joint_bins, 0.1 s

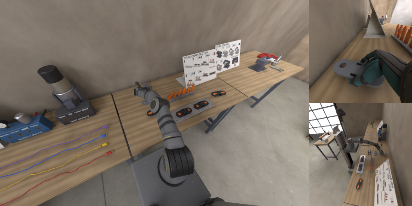R joints 16 79 33 47 74 -55 -14, 733 -149 25, 74 -11 -67, -15 -99 0, 34, tips 13 6 105, 13 69 105, 5 37 56. Torso joints 537. Base. Head -26 49. Camera 11 124 687, 59 -29 -75, -44 -90 0

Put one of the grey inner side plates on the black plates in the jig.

135 113 129 149 128 126 134 63 128 128 128 128 128 128 128 128 127 128 128 128 128 128 128
